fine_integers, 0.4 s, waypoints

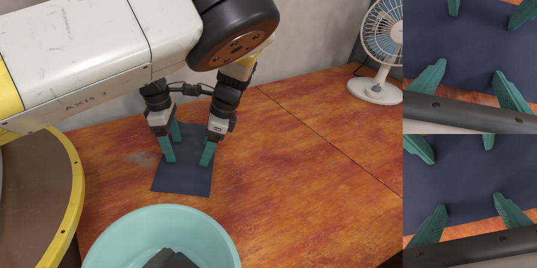R 607 78 17, -19 13 -97, 57 82 0, 78. L 531 132 16, 18 -13 -98, -57 -82 0, 78. Camera 311 -428 547, 38 68 -62, 89 -46 3
60701,7759,1664,-8655,-27889,-987,7801,53113,13208,1598,29207,-9062,3271,7826

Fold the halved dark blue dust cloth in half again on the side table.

60523,7855,893,-8664,-27894,-992,5857,52957,13288,945,29175,-9080,3366,5877
